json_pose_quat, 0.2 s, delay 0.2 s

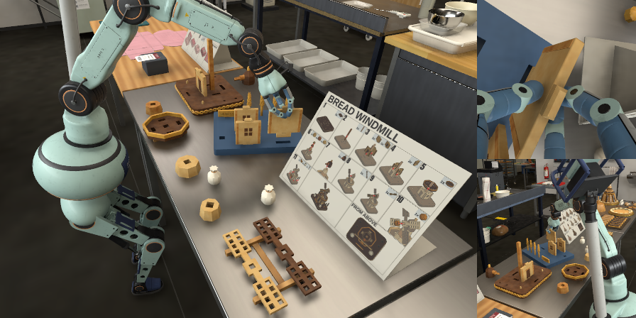R 610 -250 148, 43 -24 -87, -17 -97 18, 7, tips 0 -22 146, 6 1 148, -6 1 147. Base. Camera 229 -1127 690, 19 77 -61, 97 -24 0
{"arm": {"position": [0.610, -0.250, 0.148], "rotation": [0.108, 0.965, -0.064, 0.228], "gripper": 0.007, "thumb": [0.000, -0.022, 0.146], "index": [0.006, 0.001, 0.148], "middle": [-0.006, 0.001, 0.147]}, "base": [0.000, 0.000, 0.000]}

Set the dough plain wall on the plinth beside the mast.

{"arm": {"position": [0.603, -0.258, 0.160], "rotation": [0.102, 0.967, -0.039, 0.231], "gripper": 0.004, "thumb": [0.000, -0.018, 0.145], "index": [-0.005, -0.003, 0.142], "middle": [0.005, -0.003, 0.142]}}
